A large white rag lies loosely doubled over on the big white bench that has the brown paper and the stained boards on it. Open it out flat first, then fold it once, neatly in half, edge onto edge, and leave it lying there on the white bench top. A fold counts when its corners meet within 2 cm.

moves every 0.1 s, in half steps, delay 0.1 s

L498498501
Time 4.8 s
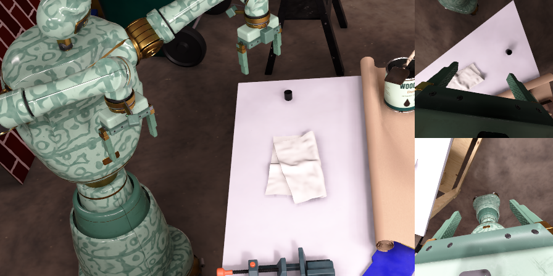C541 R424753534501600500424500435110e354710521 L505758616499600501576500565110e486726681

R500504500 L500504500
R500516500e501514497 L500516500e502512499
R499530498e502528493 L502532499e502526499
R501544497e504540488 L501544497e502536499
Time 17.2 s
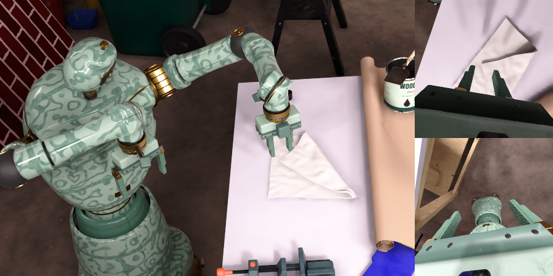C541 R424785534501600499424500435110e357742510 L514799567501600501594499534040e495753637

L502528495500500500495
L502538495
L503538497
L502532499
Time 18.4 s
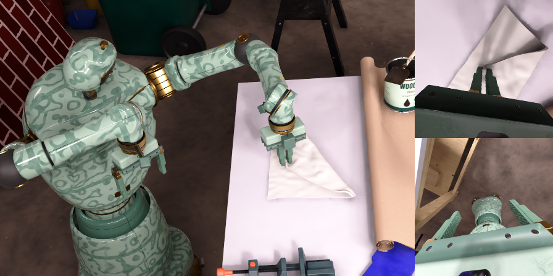C541 R424785534501600500424500435110e357742510 L517808567501600501594498534004e497759636

L508502506
hold
hold
L501502502500500500490
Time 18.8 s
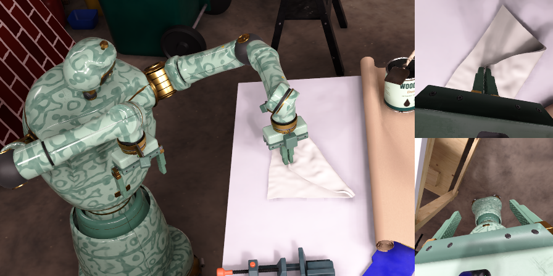C541 R424785534501600500424500435110e357742510 L518808567502600500594498534004e497759637

hold
hold
hold
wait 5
L503490501
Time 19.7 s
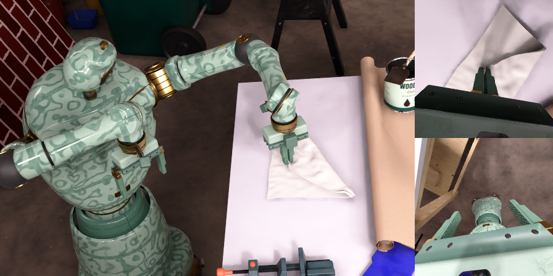C541 R424785534501600499424500435110e357742510 L518808567502600500594498534003e497759637

L508474504499500498500
L518452509498502494500
L529434516497502492500
L546430522499502490500
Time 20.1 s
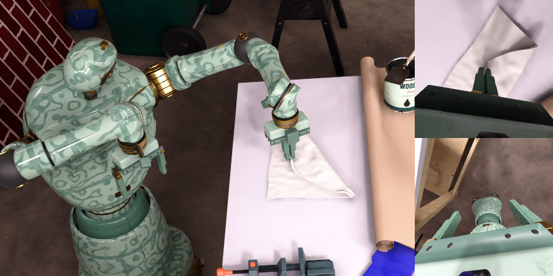C541 R424785534501600500424500435110e357742510 L521801569504600499594496533003e496756637

L562436527499502490500
L577452533499502490500
L584466536497502491500
L589486537497502491500
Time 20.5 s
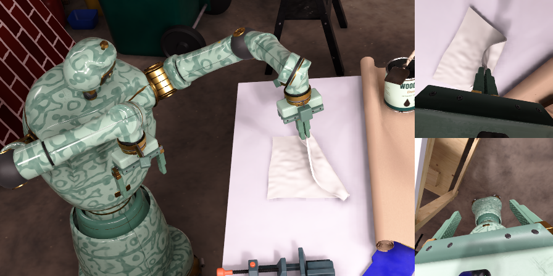C541 R424785534501600499424500435110e357742510 L535789575510599498594491532003e495754636

L589504537498502488500
L586526536498502488500
L579544534498502488500e511528507
L562560527498502488500
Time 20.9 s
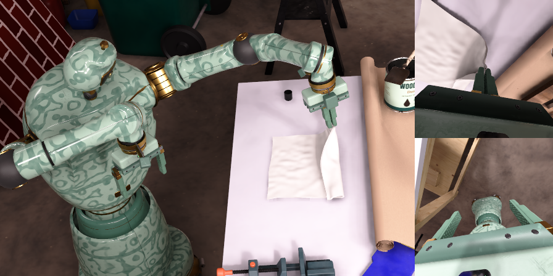C541 R424785534501600499424500435110e357742510 L554792582516599495594486531003e497760635

L543564519498502488500
L525552510497502491500
L512536504498502494500
L503518501
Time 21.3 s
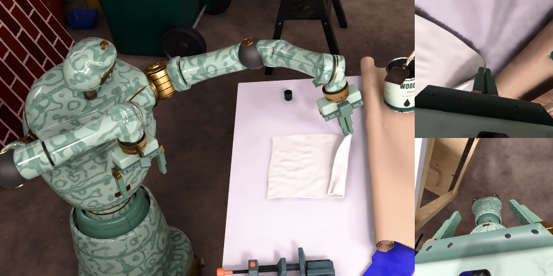C541 R424785534501600500424500435110e357742510 L562804585523597493593480530003e500765640

hold
hold
hold
hold
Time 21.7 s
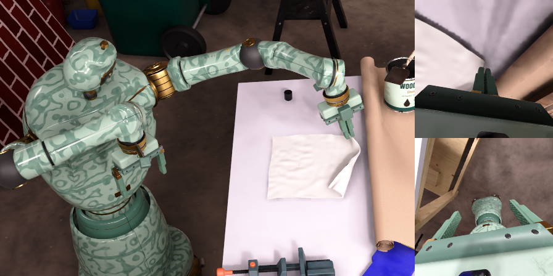C541 R424785534501600499424500435110e357742510 L562805585523597493593480530003e500766640

hold
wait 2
L504506505
L511514507
L510516505
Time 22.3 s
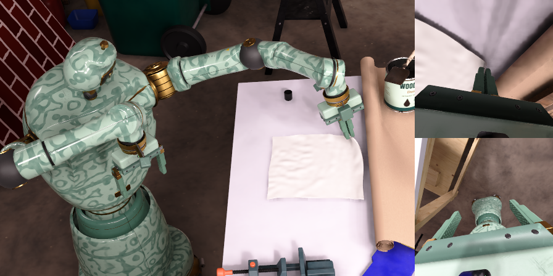C541 R424785534501600499424500435110e357742510 L563807586523597494593480530003e500767640

L504512501499500498510
L503504503499500498507
L506502504500500500506
L510502503
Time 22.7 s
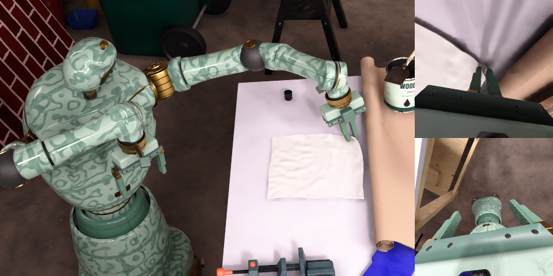C541 R424785535501600499424500435110e357742510 L564808586524597493593479530010e500767640

L508500504
L503492503
L499482498
L488464489
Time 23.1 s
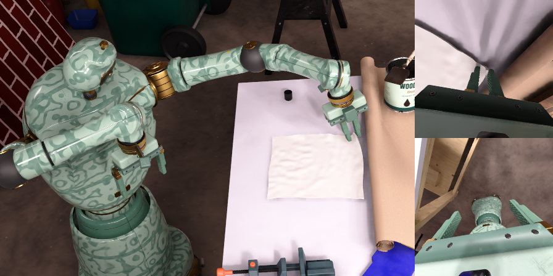C541 R424785534501600500424500435110e357742510 L566807587523597493593480530019e500767639

L476454481500502500500
L467460473502514499500
L461474467504528501503
L459488466505534502500
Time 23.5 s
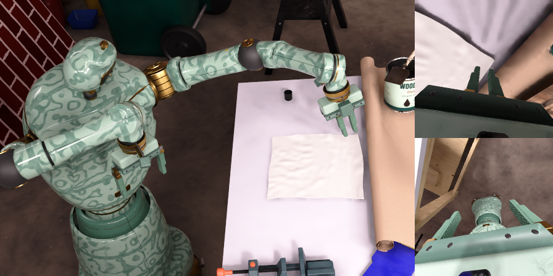C541 R424785534501600499424500435110e357742510 L560799582523597493595479523019e499763637

L461496467506536504500e498494488
L462500469508538504500e496494489
L462500469507538502503e498496488
L462500469505538502500e498498488
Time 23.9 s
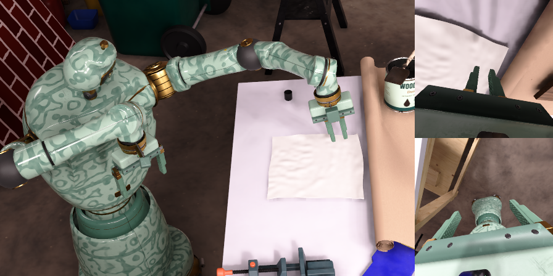C541 R424785534501600499424500435110e357741511 L553799576519598492598481499022e498763635

L464500468505536502500
L462498469505536502500
L461500467505536502503
L462500469507538502500
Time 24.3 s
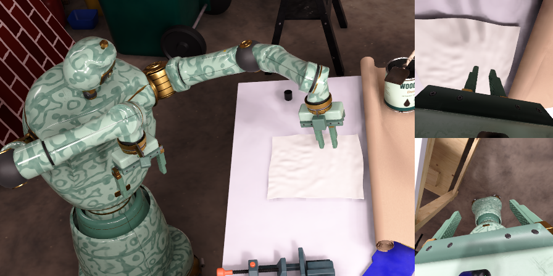C541 R424785534501600499424500435110e357741511 L545799569515598491594483471025e498762632

L462500469508538504500
L462500469506536504500
L462500469505536502503
L462500471505536502500
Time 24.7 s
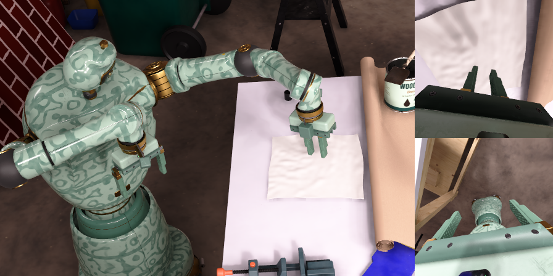C541 R424785534501600499424500435110e357741510 L537799562510599492583487446028e497763627

L462500471505536502500
L462498469505536502500
L462498469505536502503
L462500471507538502500
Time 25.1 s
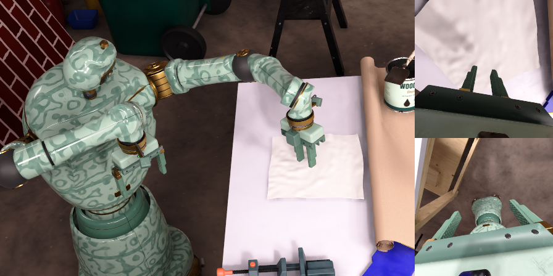C541 R424785534501600499424500435110e357741511 L529799555507600494565491425031e495763621

L462500471507538502500
L462500469505536502500
L462500469505536502503
L462500471505536502500
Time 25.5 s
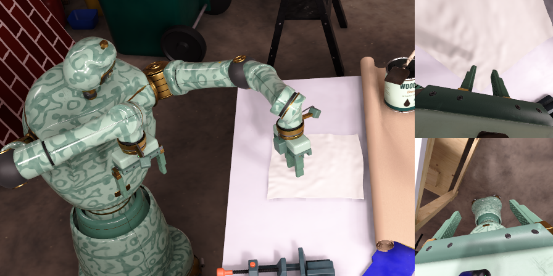C541 R424785534501600499424500435110e357741511 L520800548503600498539496408037e491764613

L464498470505536502500
L464500470507536502500
L462500469507536502503
L462500471505536502500
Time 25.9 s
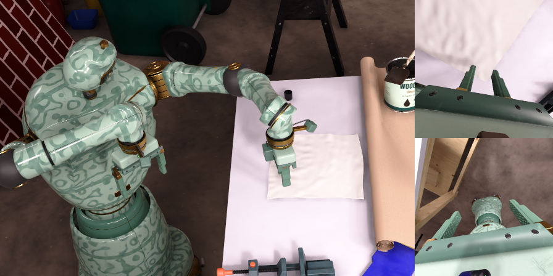C541 R424785534501600499424500435110e357741511 L512800541501600502513502401040e486764604

L468500475505532502500
L476498481503524503500
L483498487503516501500
hold
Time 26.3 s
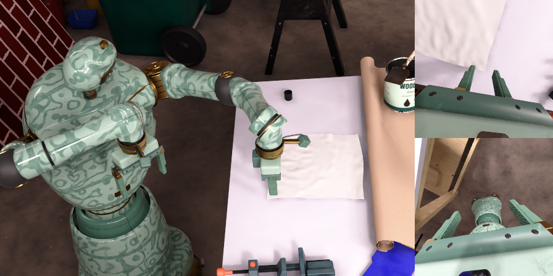C541 R424785534501600499424500435110e357741511 L507800536500600505493505400040e482765599

L498498501500502500500
hold
hold
L498514501
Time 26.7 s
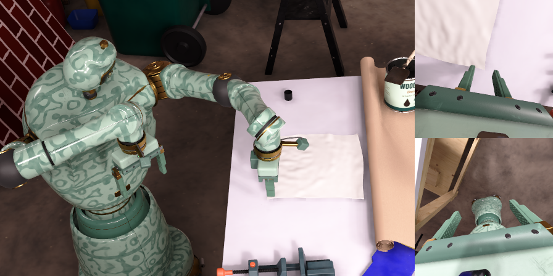C541 R424785534501600499424500435110e357741510 L506800535500600505489505401040e481765598

L498530501
L498540501e517518513
L498540501e515516514
L499530503
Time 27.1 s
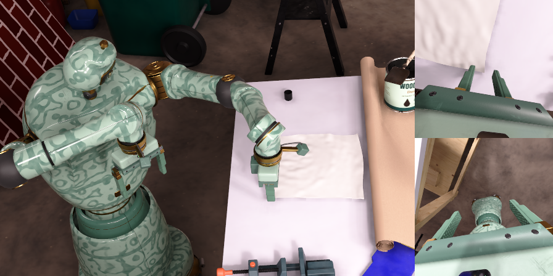C541 R424785534501600500424500435110e357742510 L506805535500600505489505401040e484768599

L499520503500500500490
L498510507
L499506509500500500482
L501506510
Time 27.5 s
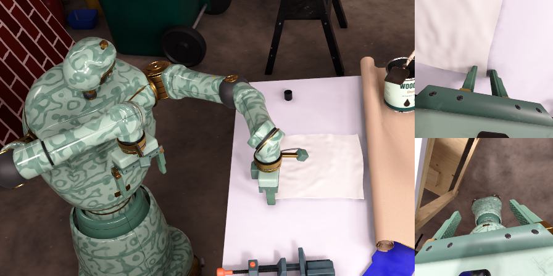C541 R424785535501600499424500435110e357742510 L505809536501600506489506401020e486769602

L501506510500500500490
L502506512
L502506512500500500495
L502506512501500502495
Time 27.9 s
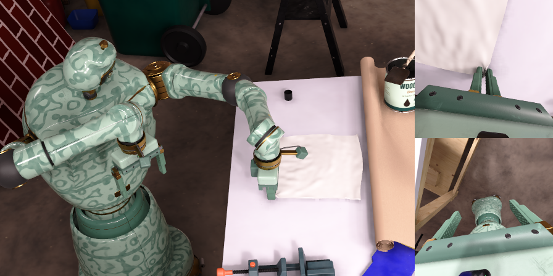C541 R424785534501600500424500435110e357742510 L506809538501600505489505401005e488769604

L502506512
hold
hold
L501506504500500500490
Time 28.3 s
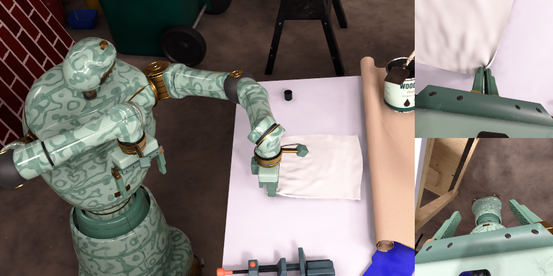C541 R424785534501600500424500435110e357742510 L506809540500600505489505401005e489769606

hold
hold
L500494506
L500478513
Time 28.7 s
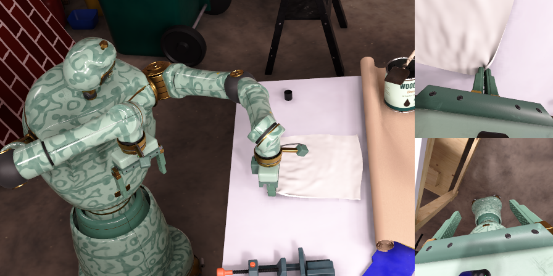C541 R424785534501600500424500435110e357742510 L506809540500600505489505401004e489769606

L502454531500498500500
L501438552
L501440571
L503452583
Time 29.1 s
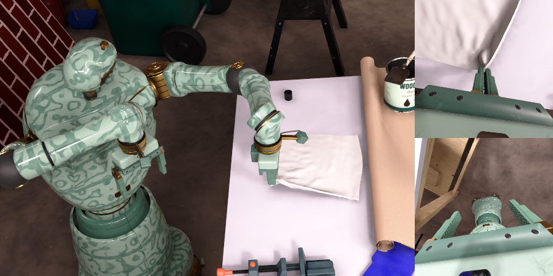C541 R424785534501600500424500435110e357742510 L506801546501600505489505401004e491764612

L505468594
L504482598
L503498601
L504514598503498501500
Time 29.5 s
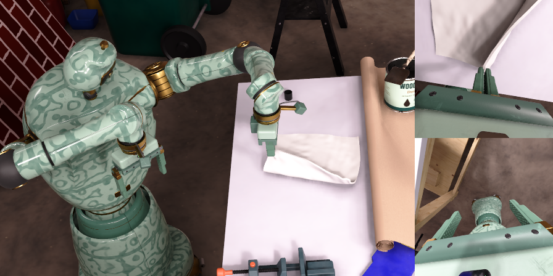C541 R424785534501600500424500435110e357742510 L507794567501600504489504401004e498761636

L504534585
L503546569
L501544546
L500534523
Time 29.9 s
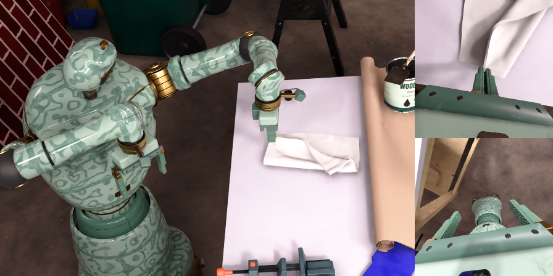C541 R424785534501600500424500435110e357742510 L508802584500600505490505401004e501767651

L499518509
hold
hold
hold
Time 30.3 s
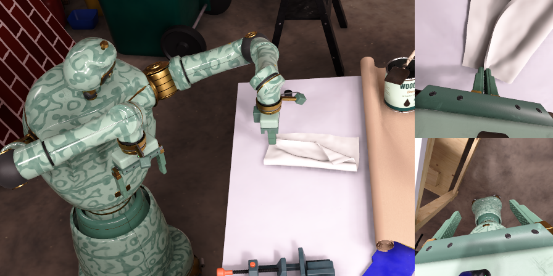C541 R424785534501600500424500435110e357742510 L508805586500600505490505401004e501769653

hold
hold
hold
hold
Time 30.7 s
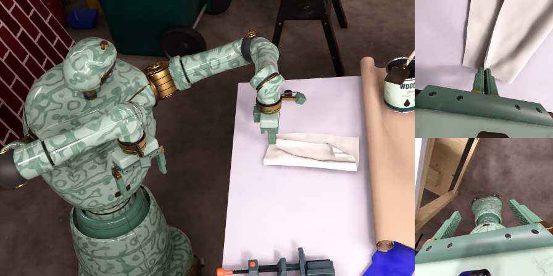C541 R424785534501600499424500435110e357742510 L508805586500600505490505401004e501769652

hold
L501500502
L501502510
L503506520
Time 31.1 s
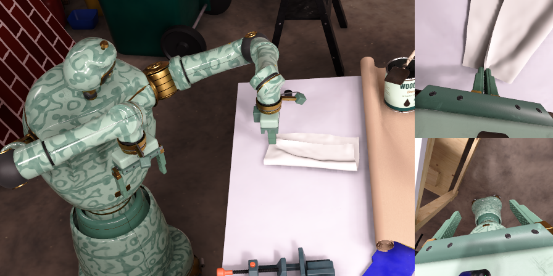C541 R424785534501600499424500435110e357742510 L508805586500600505490505401004e501769653

L503508528
L503508528
L503510522
L503512514500500500510
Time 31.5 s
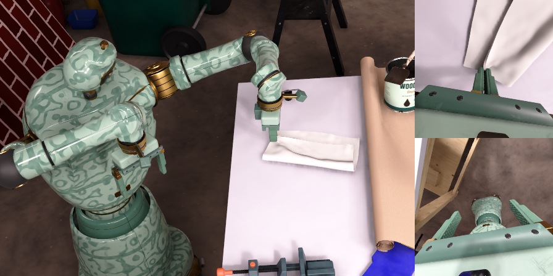C541 R424785534501600500424500435110e357742510 L509807591500600505490505401004e501771658

L499508511500500500508
L499504511502500499512
L500502513
L500500513
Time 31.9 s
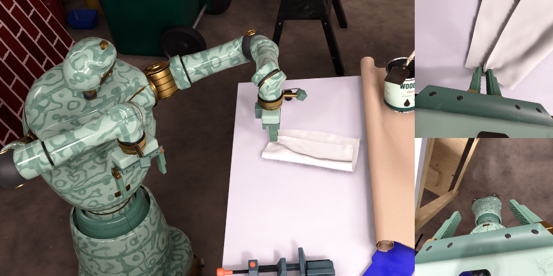C541 R424785534501600500424500435110e357742510 L510808593500600505490505401013e501772660

L501494508500500500500
L505482502
L519466493
L535454486500500500504
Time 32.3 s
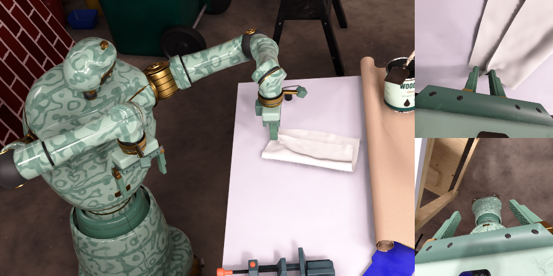C541 R424785535501600499424500435110e357742510 L511806595500600505490505401024e500770660

L561462475497500492500
L586474466496498482504
L598488460495498479500
L606496457494500477504
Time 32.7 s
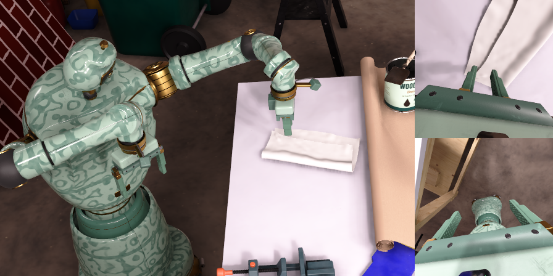C541 R424785534501600499424500435110e357741511 L526798588507600503491504400031e501768650

L606498457492500475500
L606498457492500475504
L602498458493500475500
L594500461494500477500
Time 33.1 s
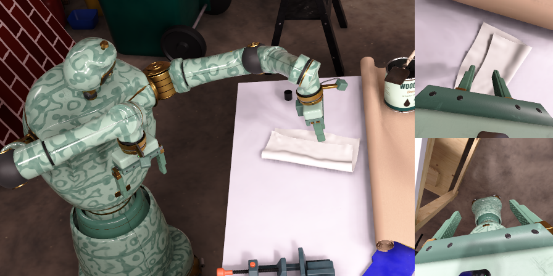C541 R424785534501600499424500435110e357741511 L545798580520598499491501400039e501771639

L571500471493500481500
L547498482495500487500
L525498492499500490500
hold
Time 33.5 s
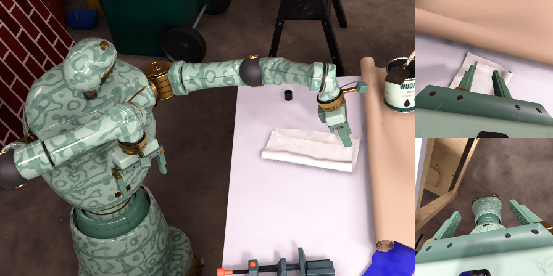C541 R424785534501600499424500435110e357741510 L561798574531595496491499400039e499772627

hold
hold
L499506503499502504500
L496516506499506511494
